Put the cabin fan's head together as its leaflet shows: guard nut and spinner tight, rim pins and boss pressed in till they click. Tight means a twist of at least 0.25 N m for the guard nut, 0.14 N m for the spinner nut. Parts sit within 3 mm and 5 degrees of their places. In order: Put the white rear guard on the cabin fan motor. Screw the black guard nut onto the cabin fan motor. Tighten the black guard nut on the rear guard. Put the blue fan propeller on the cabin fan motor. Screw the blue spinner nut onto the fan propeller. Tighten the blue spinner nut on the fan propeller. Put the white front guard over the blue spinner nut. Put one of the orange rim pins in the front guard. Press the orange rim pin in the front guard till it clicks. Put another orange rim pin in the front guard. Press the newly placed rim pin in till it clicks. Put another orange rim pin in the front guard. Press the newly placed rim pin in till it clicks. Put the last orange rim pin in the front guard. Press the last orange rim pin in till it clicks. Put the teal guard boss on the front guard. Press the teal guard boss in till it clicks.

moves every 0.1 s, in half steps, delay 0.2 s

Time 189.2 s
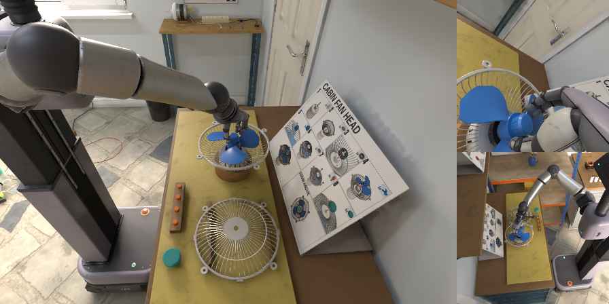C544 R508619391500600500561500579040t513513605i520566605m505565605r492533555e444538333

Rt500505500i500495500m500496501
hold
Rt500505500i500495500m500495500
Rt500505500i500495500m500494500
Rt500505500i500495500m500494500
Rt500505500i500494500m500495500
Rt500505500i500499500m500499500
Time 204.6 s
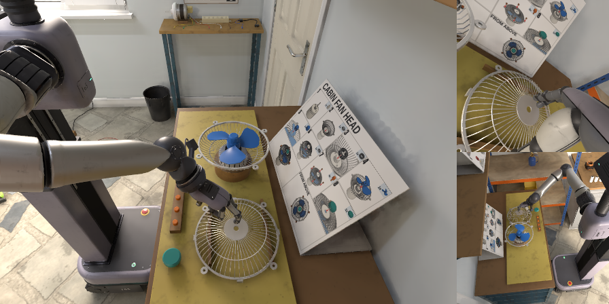C544 R497632336499600507592503462081t513489603i519592603m505589605r491534555e416557306

Ri501506497
Ri500506497
Ri500506497
Ri500506496
Ri501505496
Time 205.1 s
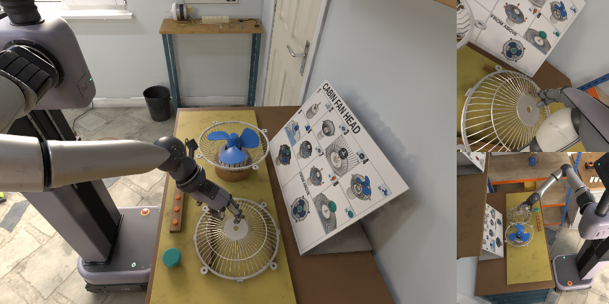C544 R497632336499600507592503462081t513489603i520600599m505589605r491534555e416557306

Ri501505496
Ri501506496
R499500502
R499506502i500505496
R499514502i500505496
R498520503i500505496
R499524504
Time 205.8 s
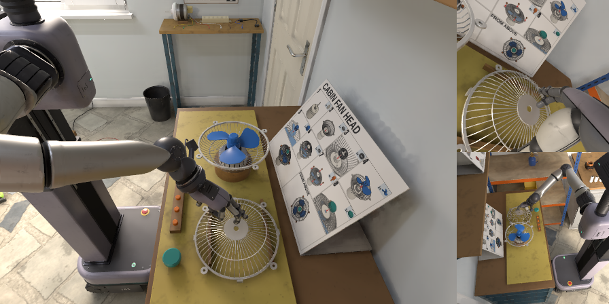C544 R497633336499600507592503462081t513489603i521607595m505589605r491534555e416557306

R499524504501500498500i501505496
R501524503i501505495
R498524503i501505495
R498522503i500505495
R497520505
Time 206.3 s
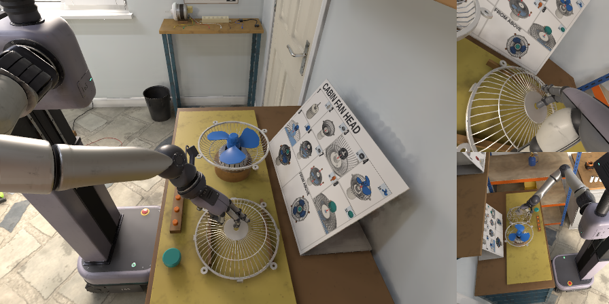C544 R497638336500600508592503462081t513489603i522613589m505589605r491534555e419557307

R495516504i500505495
R495510504i501504495
Ri501504495
Ri501504495
hold
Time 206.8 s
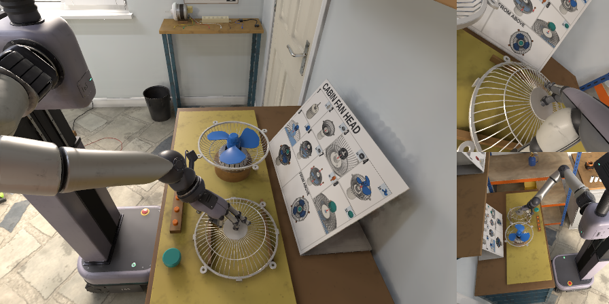C544 R497641337500600507592503462081t513489603i522619584m505590605r491534555e420558307

hold
Rt502517502i500501499m498501500
Rt503526503
Rt504527502m499490501
Rt503520499m499487501
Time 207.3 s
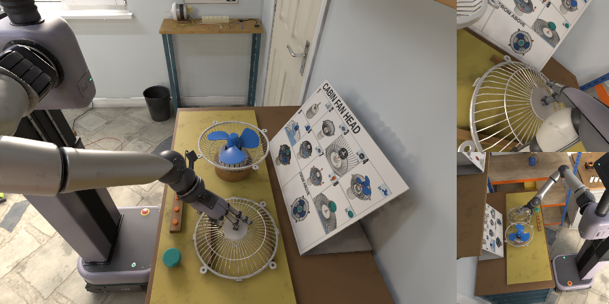C544 R496641337500600508592503462081t514497605i523622580m504591605r491534555e420558307

hold
Rt502516496
Rt502521495
Rt503523495
R502500501498500499500t502521496
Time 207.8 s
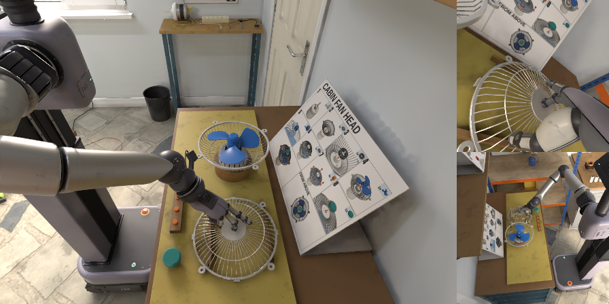C544 R496641337500600508592503462076t517516605i523622580m503586605r491534555e420558307

R502502501t502521496
Rt501521495
hold
hold
R503500499
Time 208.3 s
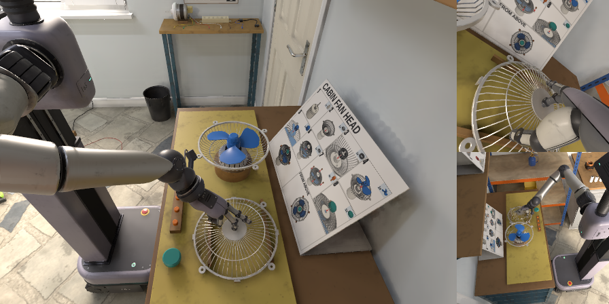C544 R496641337499600508593504462073t518520605i523622580m502589605r491534555e420557307

R503496499
R503488499
R503482499
R503474499
R501468498t497485503
R499464497t495471504
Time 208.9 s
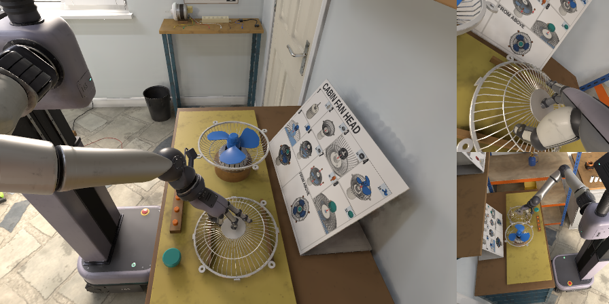C544 R496639337499600508593504462057t519533602i523622580m503583606r491534555e419557307

R498462496t495469504
R498466496t496471499
R499472497t497482499
R498482499t499496500
Rt500501500
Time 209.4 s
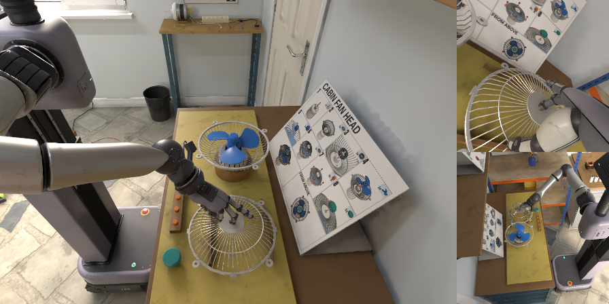C544 R496632336500600507592503462081t514507605i523622580m503579606r491534555e415557306

Rt500502500
Rt500498500
hold
R501496503t499497500
R499484502499498497500
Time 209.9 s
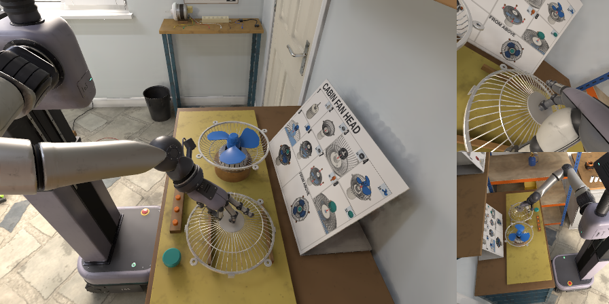C544 R496630335500600507592503462081t513500604i523622580m503579606r491534555e414557305

R497470501501496496500
R499502502500500500500
hold
hold
hold
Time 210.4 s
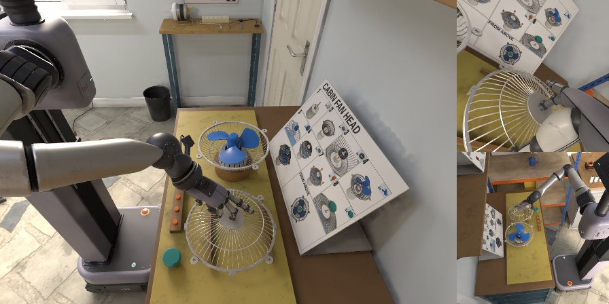C544 R496628335501600508593502463081t512497604i523622580m503579606r491534555e412558304

hold
hold
R496482502
R496468502499498497500
R494448501501496496500
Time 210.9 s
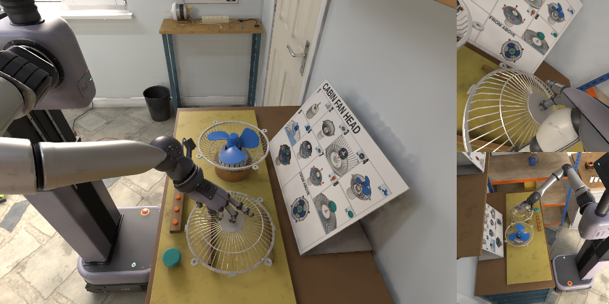C544 R496630335500600507593503462081t512497604i523622580m503579606r491534555e414557305

R496436499502496494500
R496418499
R496408502501500496500
R499400512499502497500
R500406524500506500500t500499499
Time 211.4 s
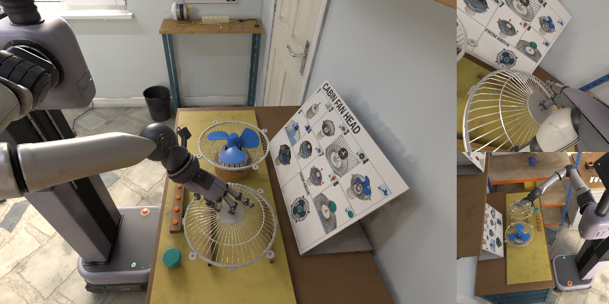C544 R496619335503600508593500464081t512497604i523622580m503579606r491534555e408561303

R504432551500508500500t500498499
R506462577500510500500
R507486597500512500500t499498500
R509496605500512500500e572422546
R508498607500512500500
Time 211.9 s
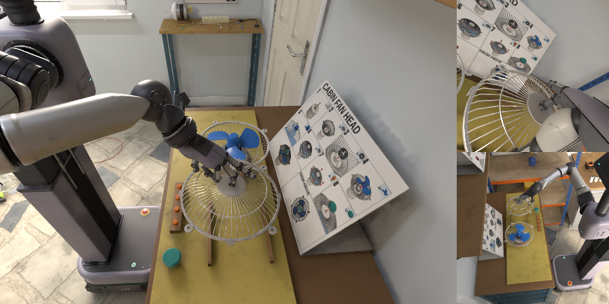C544 R496603342504600508592500460081t512496604i523622580m503579606r491534555e410553305

R508500607500512500500
R507498604500512500500
R506498605500512500500
R506498605501512498500
R506498605501512498500
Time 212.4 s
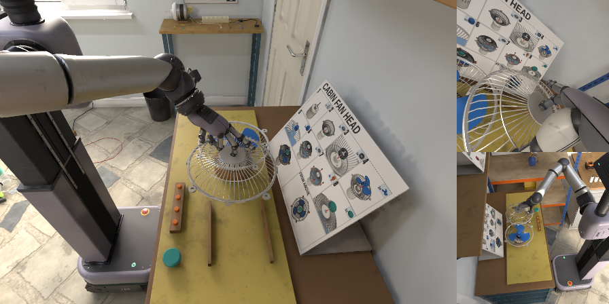C544 R498602366504600507587500450081t511494604i523622580m503578606r491534555e430535321

R507498604500512500500
R507500604500512500500
R506502598500510500500
R505506590501510498500
R503520567
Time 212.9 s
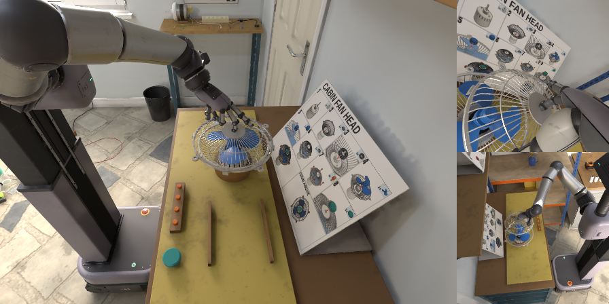C544 R499602387505600507582500443081t511494604i523622580m503578606r491534555e441529337

R501534542500504500500
R499536519
R498530506
hold
R497506501
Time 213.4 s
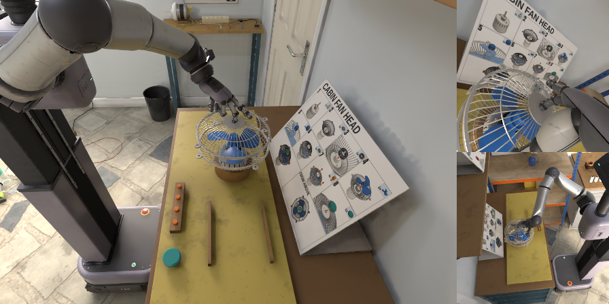C544 R500607400505600507579500439081t511494604i523622580m503578606r491534555e449530350

hold
hold
R499498502
hold
hold
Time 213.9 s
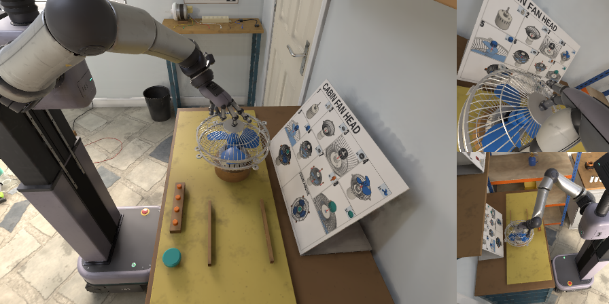C544 R500610400505600507579500439081t511494604i523622580m503578606r491534555e449531351

R499502502499502497500
R501508503498502496500
R499512504496502495500e509510508
R499514504495502497500
R499514504495502497500
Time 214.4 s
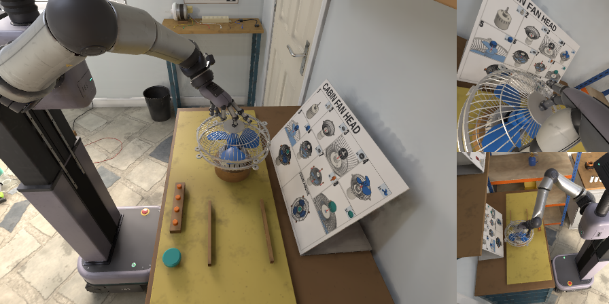C544 R501611400507600507579499439081t511494604i523622580m503578606r491534555e450532352

R501514503
R499514502498502496500
R499514502
R497512501
R497508501
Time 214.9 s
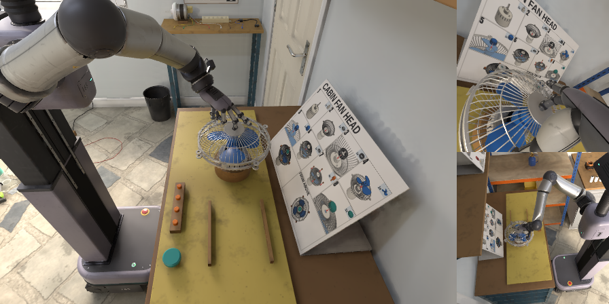C544 R501614400509600504578496438081t511494604i523622580m503578606r491534555e452533354

R499504502
hold
hold
hold
hold
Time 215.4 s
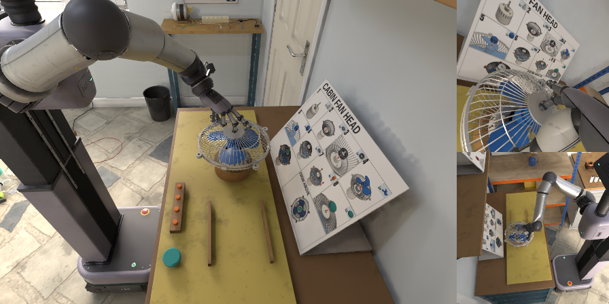C544 R501616400510599504578495437081t511494604i523622580m503578606r491534555e452534354

R497498501
hold
hold
R497498501
hold
R496498502499500502500
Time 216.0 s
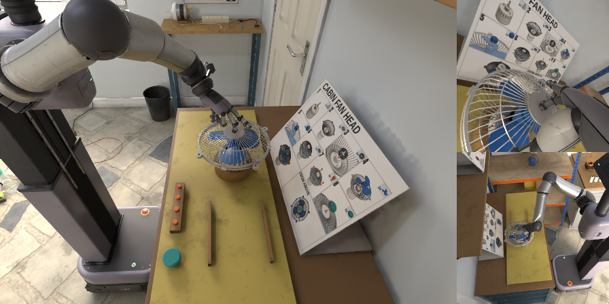C544 R501616400510599504578495437081t511494604i523622580m503578606r491534555e452534354

R496496502498500503500
hold
hold
hold
R499498502500498500500
R501500503
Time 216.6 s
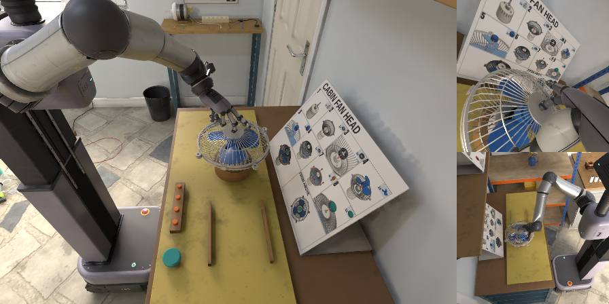C544 R500616400508600503578496438081t511494604i523622580m503578606r491534555e452534354

hold
hold
R499498502
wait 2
Ri498490511m501500498
Ri497492509m501501497
